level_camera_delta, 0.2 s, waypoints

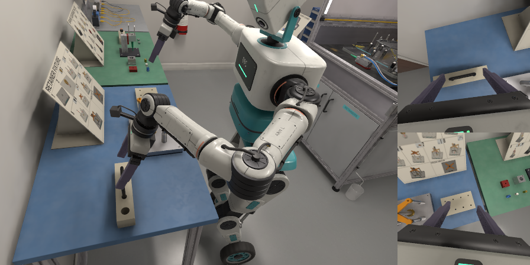R -156 468 1094, -39 92 5, 12 0 99, 82. L -176 593 499, -40 91 -9, -21 0 98, 117. Base. Camera 709, 7 64 76, 99 -11 0

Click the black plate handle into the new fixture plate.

R501500500 L499553490500492501500 B500500500
